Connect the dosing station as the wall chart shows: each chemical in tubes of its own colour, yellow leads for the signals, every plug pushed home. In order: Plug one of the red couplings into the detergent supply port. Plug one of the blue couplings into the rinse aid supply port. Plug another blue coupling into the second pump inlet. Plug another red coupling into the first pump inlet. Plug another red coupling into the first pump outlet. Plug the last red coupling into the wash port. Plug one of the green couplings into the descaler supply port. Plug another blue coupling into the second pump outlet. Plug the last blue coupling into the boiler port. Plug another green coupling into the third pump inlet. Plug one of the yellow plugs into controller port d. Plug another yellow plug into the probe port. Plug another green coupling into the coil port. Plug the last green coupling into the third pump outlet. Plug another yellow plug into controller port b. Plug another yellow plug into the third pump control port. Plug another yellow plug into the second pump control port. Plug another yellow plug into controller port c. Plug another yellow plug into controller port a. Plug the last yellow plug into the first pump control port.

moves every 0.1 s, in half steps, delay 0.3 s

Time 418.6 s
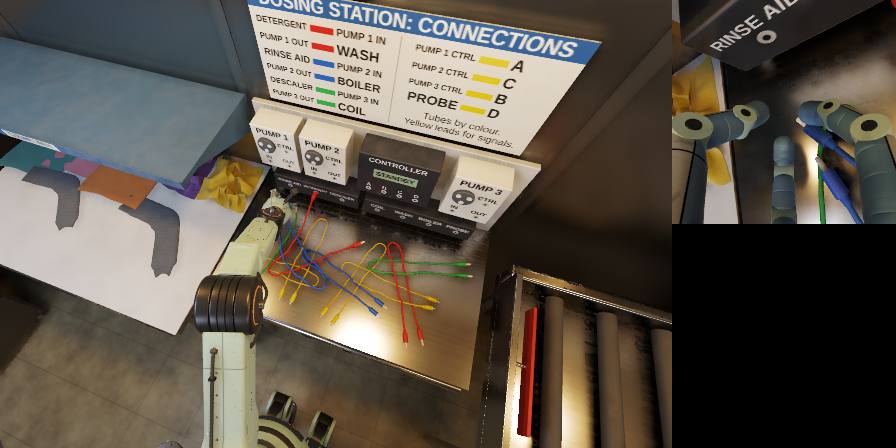C561 R447737399494569572530570436027t500478647i519511647m481511647e452640285

R503508492500490502500
R502504496500494502500
hold
R500500500
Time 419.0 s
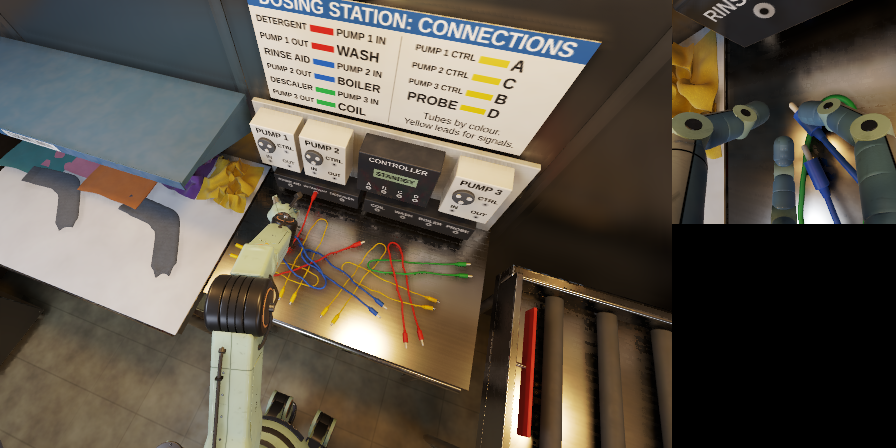C561 R448740396481568571537572441027t500478647i519511647m481511647e456640285

hold
hold
R500500502498500504500
R502502504493500509500
R503506506489500513500
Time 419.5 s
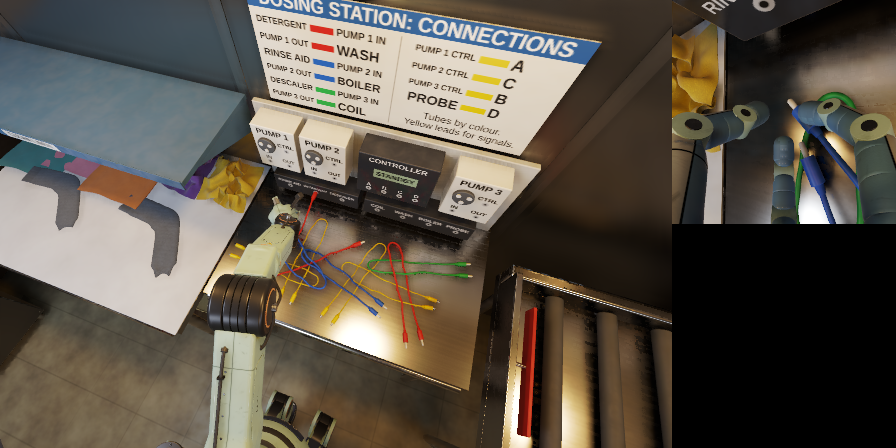C561 R448740395478568570538572442027t500478647i519511647m481511647e457641285

R503508508485500517500
R503510508482502519500
R505514506480502520500
R504514504480500522500
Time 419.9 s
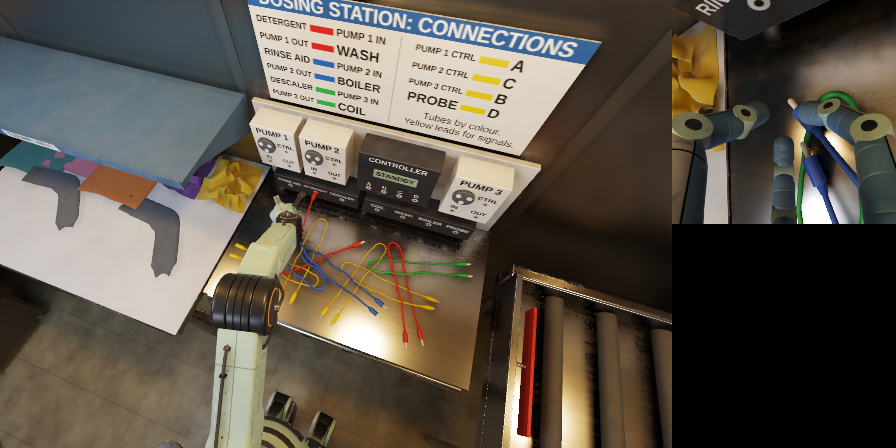C561 R448741396474569567534572439027t500478647i519511647m481511647e458642286

R504516502482500521500
R504518502489500511500
R502520500496500506500
R500516500
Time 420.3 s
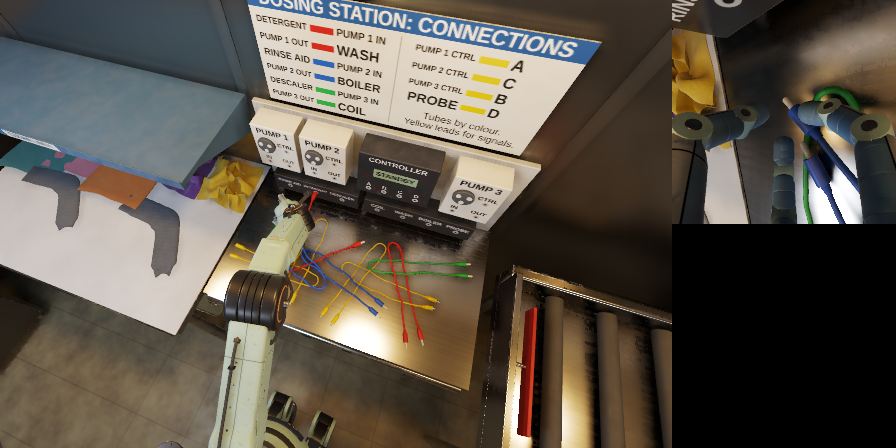C561 R448743397463574557522566429027t500478647i519511647m481511647e461649290

R500512500
hold
hold
Ri501502500
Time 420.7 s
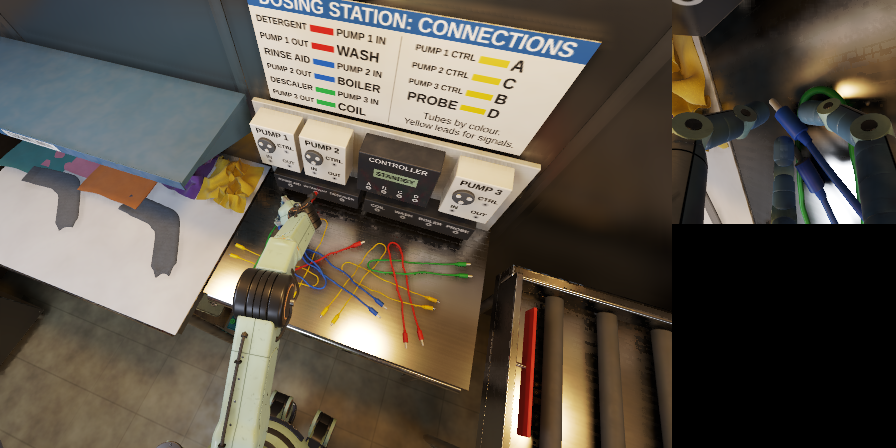C561 R449747397459574553518564425027t500478647i519510647m481511647e463653292

Ri501503500m500502500
Rt500505500i496499501m505498500
R500506500i497499501
R500506498t500505500i496499500m505498500
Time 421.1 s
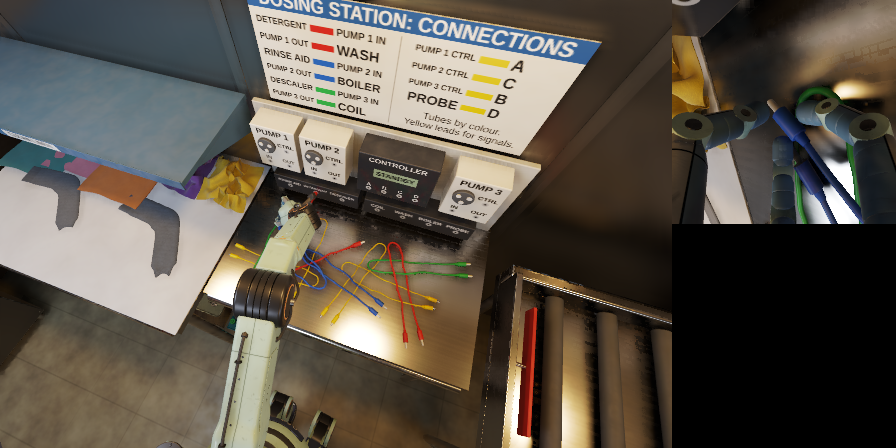C561 R449748397459574553518564425026t500478647i518509646m481510647e463653292

Rt500502499i496500498m504499498
Rt500507497i490497495m509495495
Rt500511495i485493493m515492492
Rt500513494i482492490m518490490
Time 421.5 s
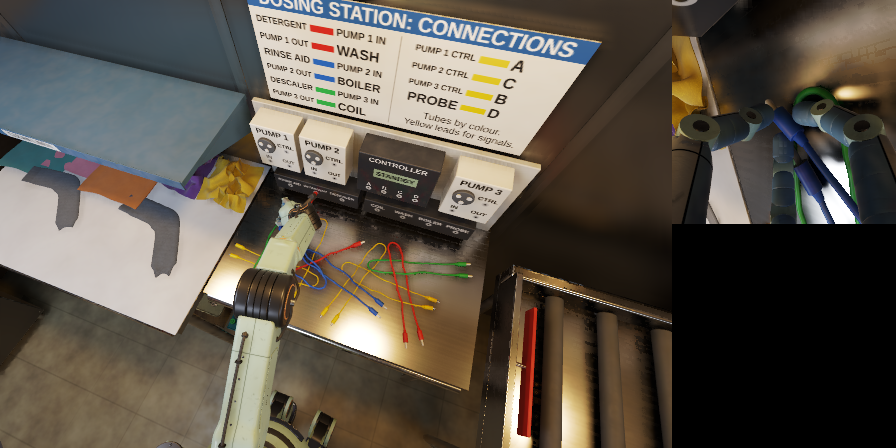C561 R449748397459574553518564425018t500483647i516507647m485508647e463653292

Ri482492490m518492490
Rt500508496i483494491m516493491
Rt500506497i485495492m514494492
Rt500504498i487496494m513495494
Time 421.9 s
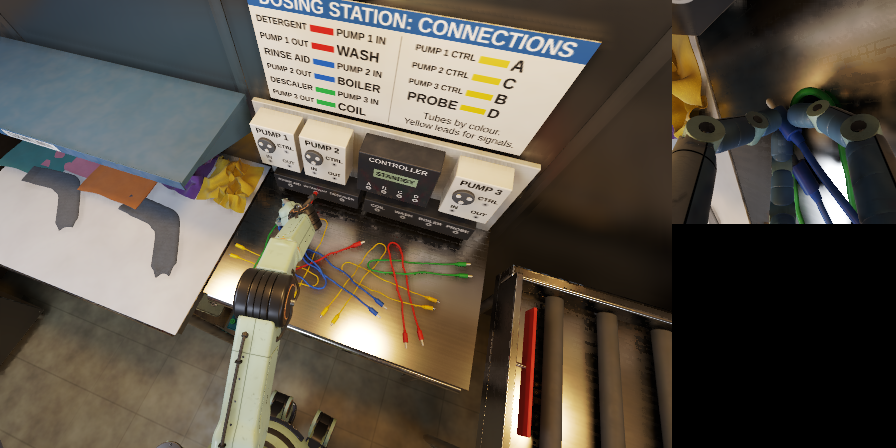C561 R449748397459574553518564425009t500489644i513504645m488505645e463653292

Ri488497495m511496495
Rt500503499i489497495
Rt500502499i490498496m509497496
R500496500t500501500i491499497m508498497
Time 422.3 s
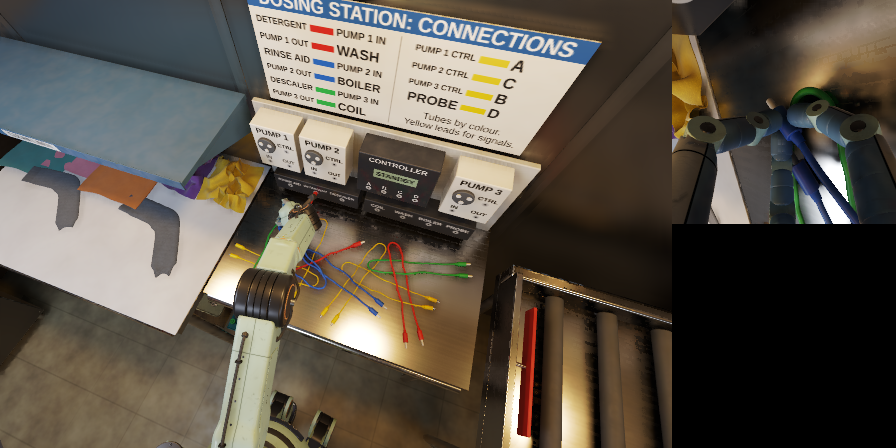C561 R449748397459574553518564425009t500490644i513504645m488505646e463653292

R500490500t500501500i492499497m507498497
R500482500t500500501i493499497m507499497
R500476498t500499500i495500498m505499498
R500474498t500498501i496500499m504500499
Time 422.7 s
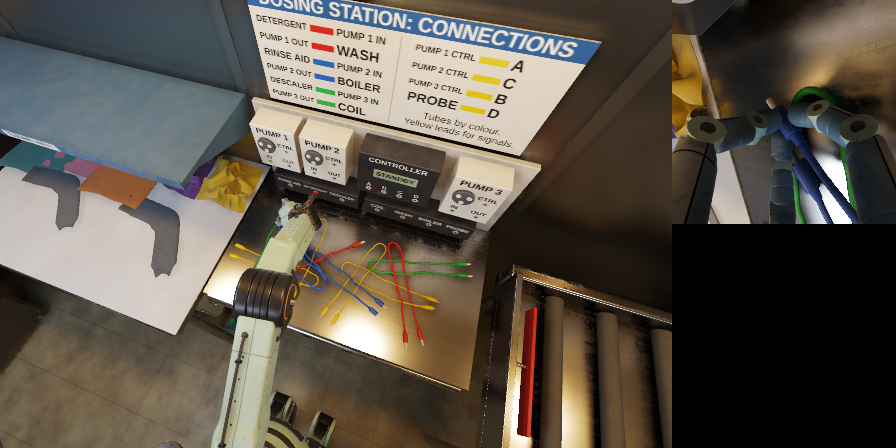C561 R449748397459574553518564425010t500489644i514505646m487505646e463653292

R500474500i496501499m503500499
R500476502t500498501i497501499m503501499
R500482502i497501499m502500499
R500490500m502500499
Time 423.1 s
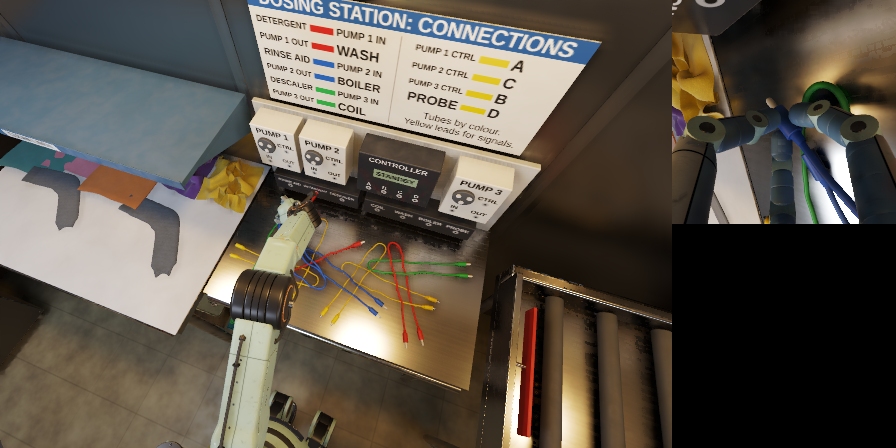C561 R449742396459574553518564425012t500488645i514505646m487506647e463650291

R500496500t500499500
hold
hold
Rt500502499i496498498m504498498
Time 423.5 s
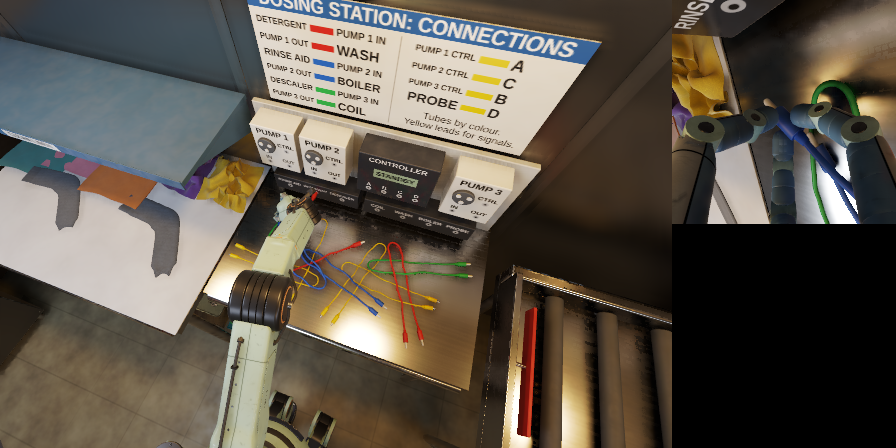C561 R449739397459574553518564425013t500486646i513507646m487507646e463648290

Ri495498498m505498498
Rt500503499i494497497m506497497
Rt500503499m506497497
hold
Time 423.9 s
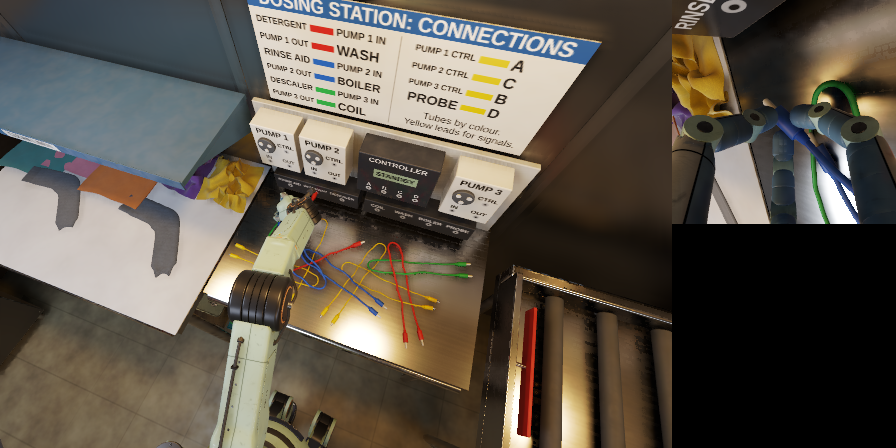C561 R449739397459574553518564425012t500486645i513507646m487506646e463648289

Rt500501500i494499498m505498498
Ri495499498m505499498
Rt500499500i495500498
Ri496500499m504500499
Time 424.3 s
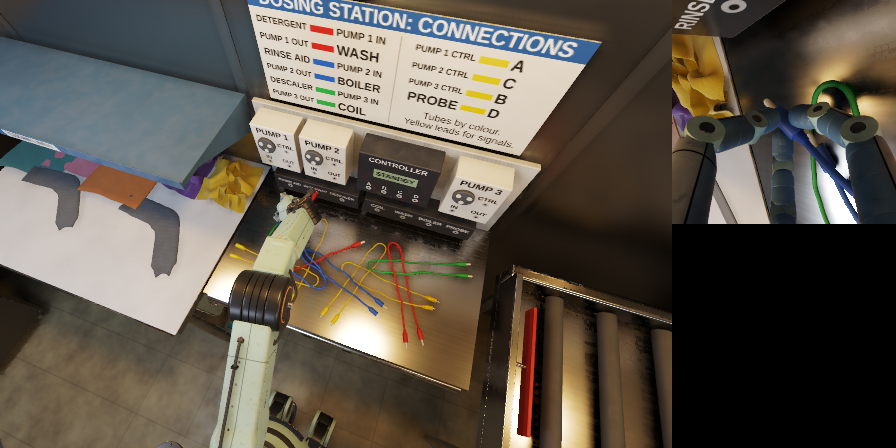C561 R449739397459574553518564425010t500488645i513506646m488506646e463648290

Rt500498501i497501499m503501499
hold
Rt500500501i497499499m503499499
hold
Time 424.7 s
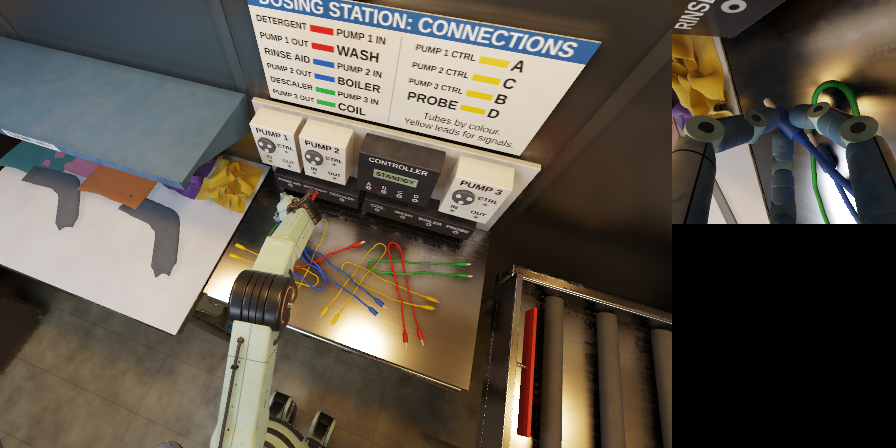C561 R449739397459574553518564425012t500487645i513506646m487506646e463648289

Ri497499499
Rt500499500i498500499m502499499
Rm502500499
hold
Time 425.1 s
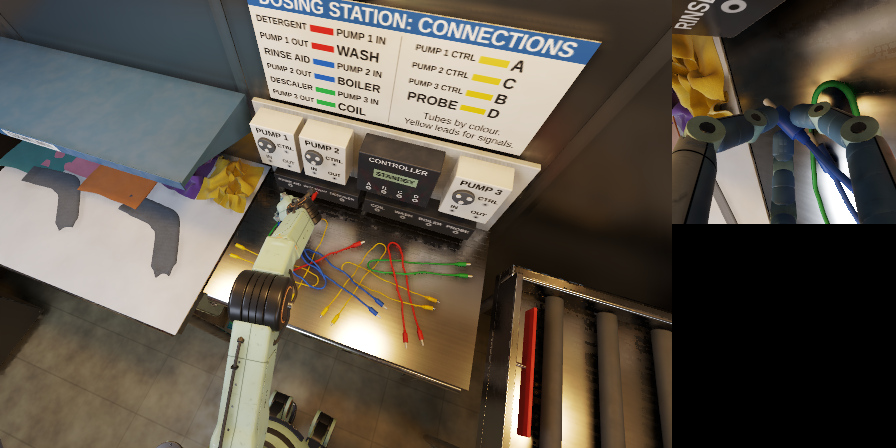C561 R449739397459574553518564425013t500486646i513507646m487507647e463648290

Rm502500499
Ri498500500
hold
Ri497499499
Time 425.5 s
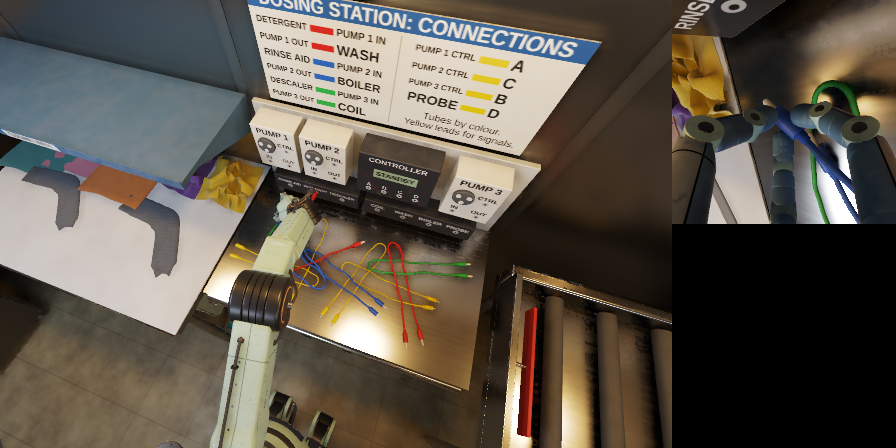C561 R449739397459574553518564425014t500485646i514507646m487507647e463648289

hold
Ri498500499
R498500500500502500500t500502499i496499498m504498498
R498498502504506498500t500506497i491496495m509495495
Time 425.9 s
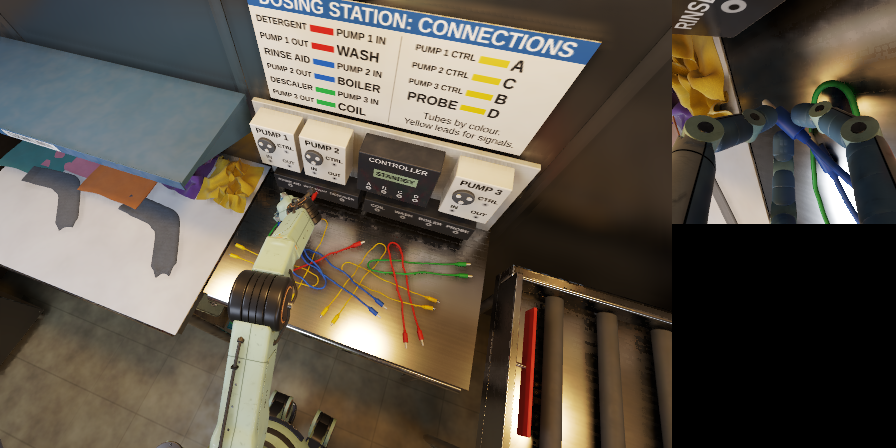C561 R449739397459574553518564425014t500485646i514507647m487507647e463648290

R498494504506512499500t500510495i485492492m515492492
R496492504510516499500t500512494i481490489m518491489
R494494503512520495500t500509496i481492489m519492489
R496494506511526491500i483495491m516494491
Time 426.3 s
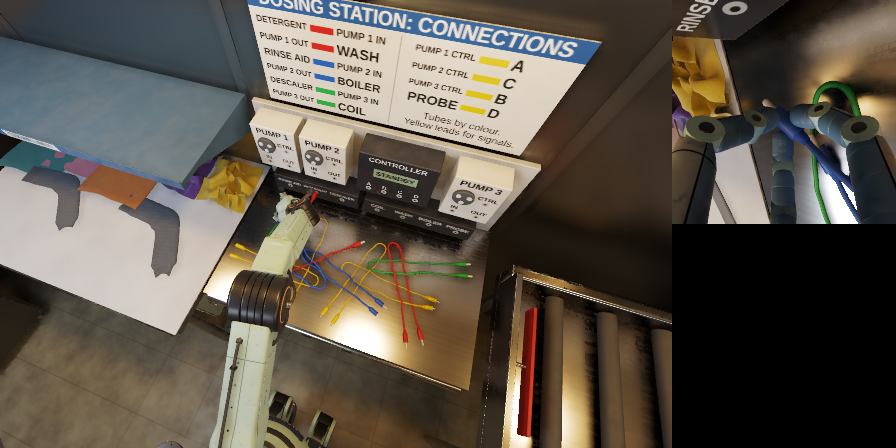C561 R449739397461573556516565426011t500488645i513506646m487506646e462647289

R495492508509530489500t500502499i486496492m514495492
R495492508509530487500t500501500i488498494m512497494
R495494508505528484500t500498501i490499496m510498496
R497498508501526484500t500497501i492500497m508499497
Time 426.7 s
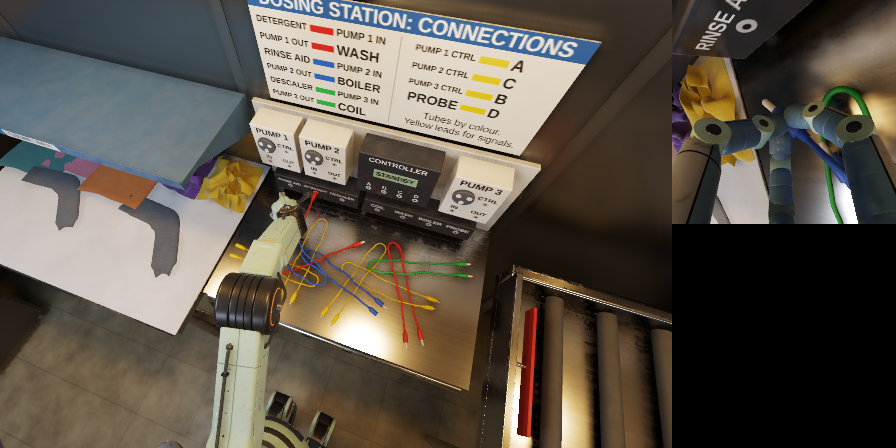C561 R448737399475570567507571429003t500495642i511502645m489502645e459643287

R497498506t500497502i494501498m506500498
Rt500497501i495502498m504501498
R500498502500502500500t500494503i501505501m499504501
Ri501506502m498504502
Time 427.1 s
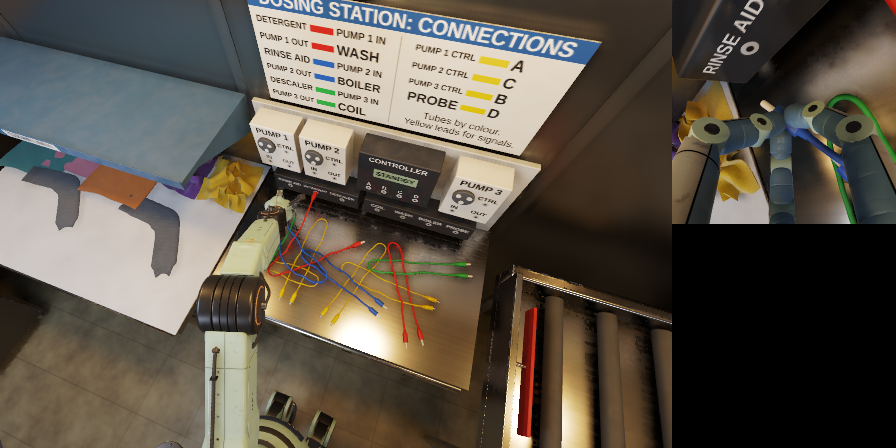C561 R448736400496569572501572431004t500492643i512502645m489503645e452640286

Rt500497502i501505502m498503502
Ri500501501m499501501
Rm500499500
hold
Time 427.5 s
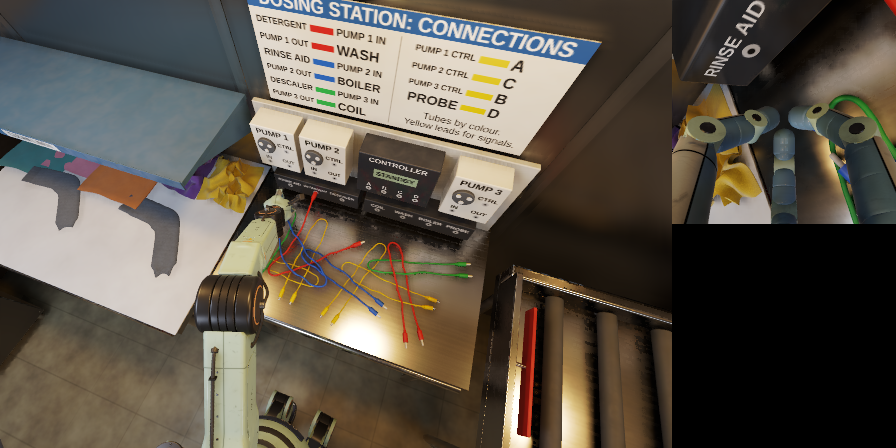C561 R448736401497569573500573431011t500487646i512507647m488507647e451640286

Rt500495500i504501499m497501499
R500502498500496502500t500492500i507504499m493504499
R500504496500490504500
R503508492497484508500
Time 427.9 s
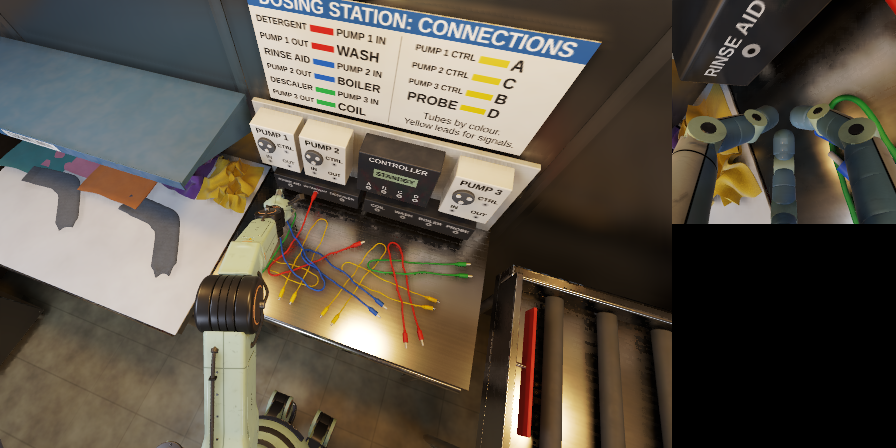C561 R448736401497569573500573431012t500486647i512507647m488507647e451640286

R505508488497482510500i502501501
R505510488499478512500
R505512488497474514500
R503510488495474512500
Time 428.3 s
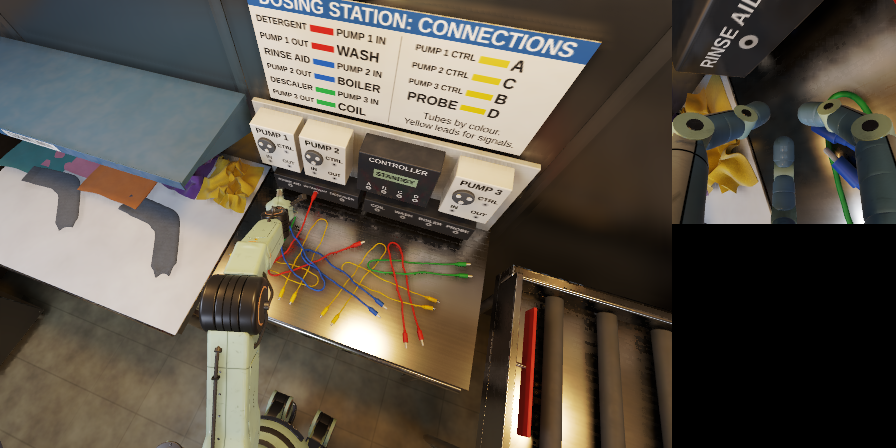C561 R448737399488569571503572430027t500479647i518511646m481511646e453641286

R503508488493476509500
R503506488493478507500
R503506490494482505500
R503506494494486503500
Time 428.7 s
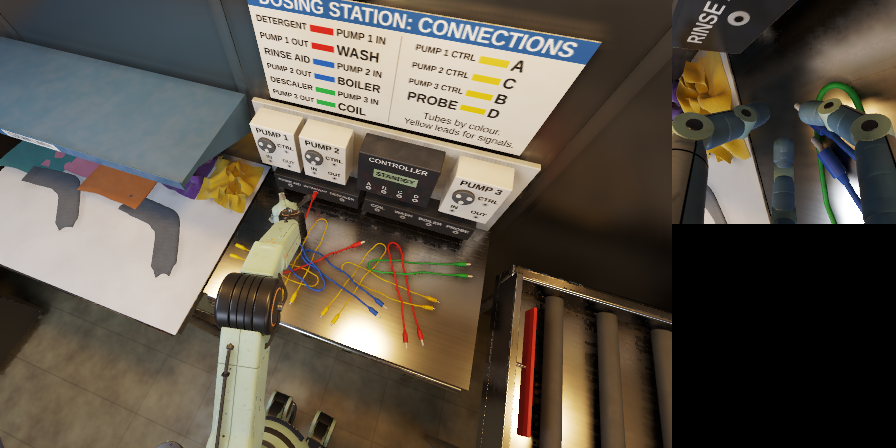C561 R448739396469569565510571430028t500478647i519511647m481511646e459643287

R502504496496490504500
R502504498498494502500
hold
R500500500
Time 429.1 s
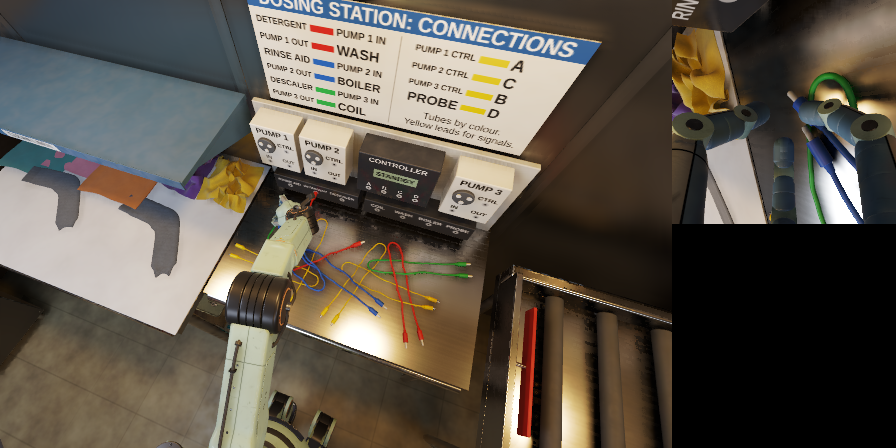C561 R448740394459571557516568428028t500478647i519511647m481511646e462646288

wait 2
R500504502498500502500
R502510504496498504500
R503516508496498506500
R503518508496498506500
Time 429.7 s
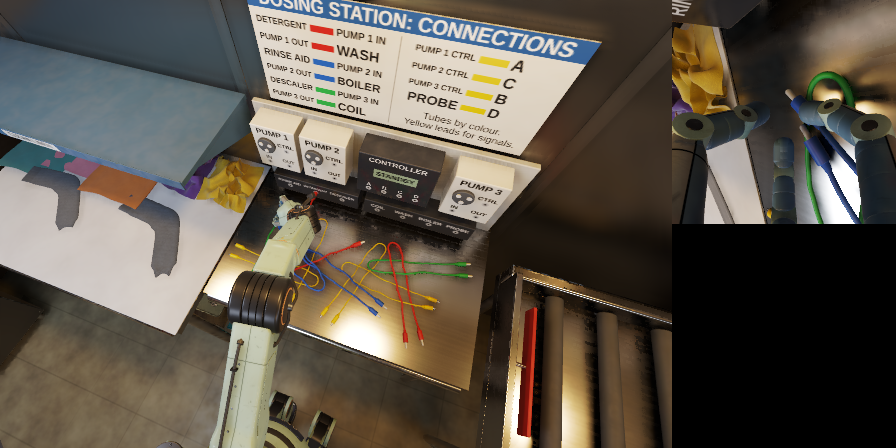C561 R449741394458571556517567428028t500478647i519511647m481511646e463647288

R501520506
R500518502
R498514500
R500510500
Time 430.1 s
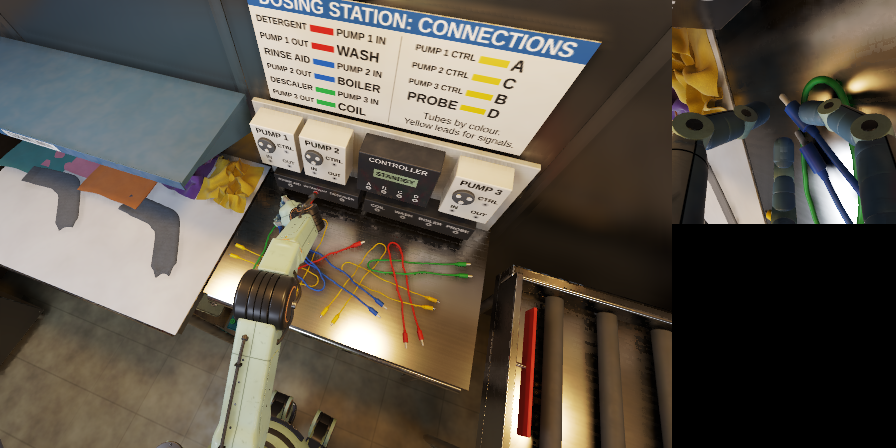C561 R449744395454571553516565426028t500478647i519511647m481511646e464651291

R500508500
Ri501501500
R498504502
Ri502503500
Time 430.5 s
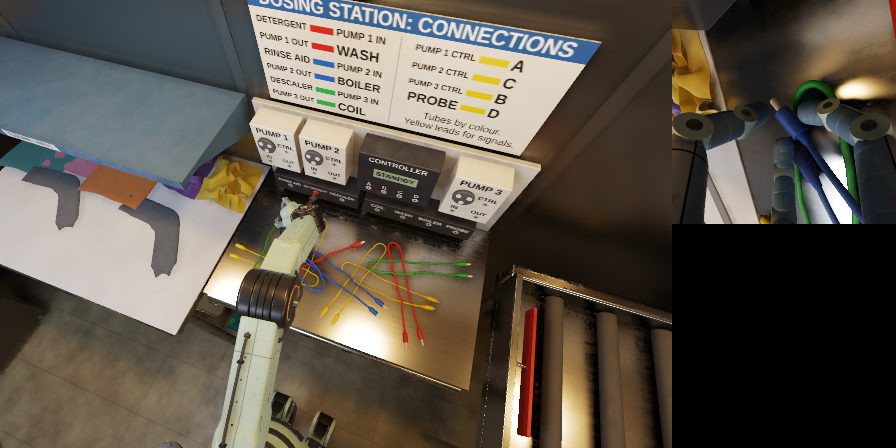C561 R449747396454571553516565426027t500478647i518510647m481511646e465653292

Rt500505500i497500501m503498501
R498506502m508495501
R498508500t500505500m504498500
Rt500505500i496499500m506497499
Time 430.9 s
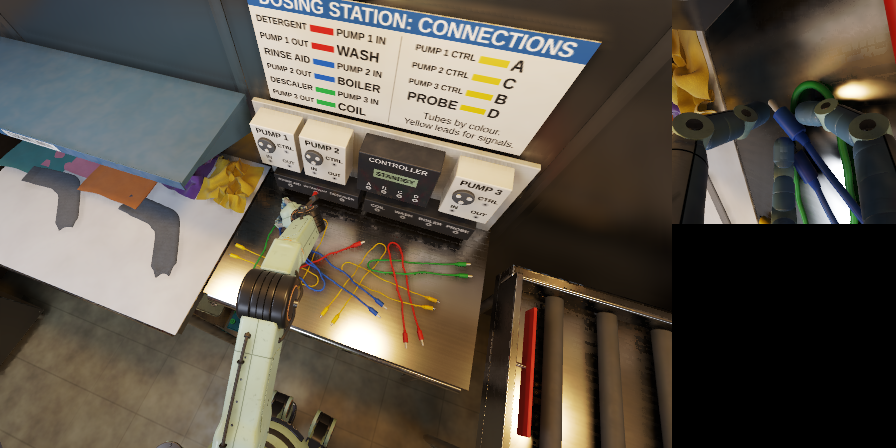C561 R449747396455572553516565426026t500478647i518509646m481511646e465653292

Rt500505499i494499498m506497497
R498504502t500511494i485494492m516491491
R498504502t500517490i476489485m524487484
Rt500512494i481492489m520490488
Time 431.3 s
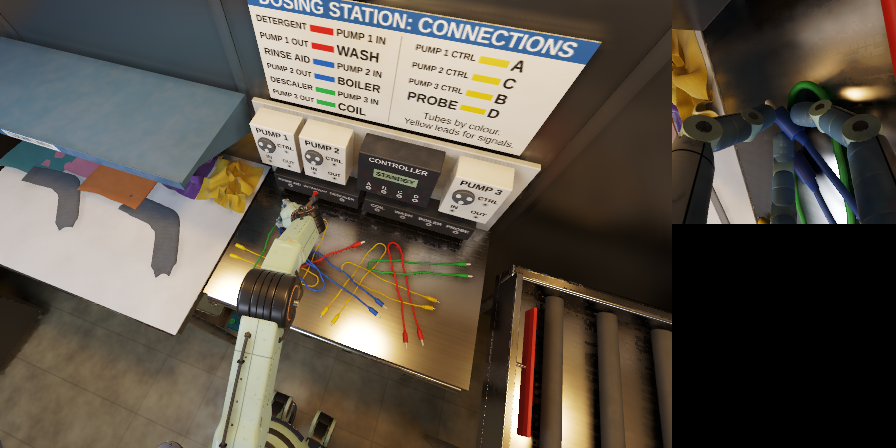C561 R449748396455571553516565426016t500485647i515506646m486508647e465653292

Rt500511494i478491486m523490485
Rt500507496i480493488m521492487
Rt500506497i481494489m519493489
Rt500505497i482495490m518494490
